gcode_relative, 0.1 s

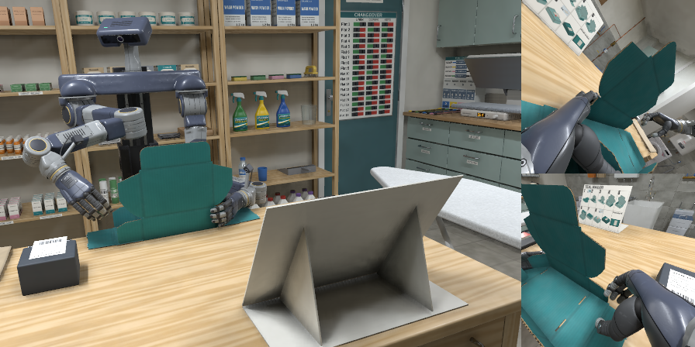R 527 -177 968, -20 53 -82, 96 27 -5, 41, tips 15 19 124, 21 74 125, 4 75 125, -12 75 122, -27 77 109. L 501 126 919, -12 -99 2, -99 12 2, 96, tips 15 37 106, 21 -130 107, 4 -131 108, -12 -130 104, -31 -125 84. Base. Camera 1773 -190 1347, -90 36 -25, 38 92 -3

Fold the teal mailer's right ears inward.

T1 G91 G1 X9.2 Y-8.0 Z-7.7 A2.3 B0.6 C-3.4 S27.9
T1 M100 (thumb) -0.9 -15.0 3.9
T1 M100 (index) 0.0 6.0 2.0
T1 M100 (middle) 0.0 1.7 1.0
T2 M100 (index) 0.0 1.1 0.0
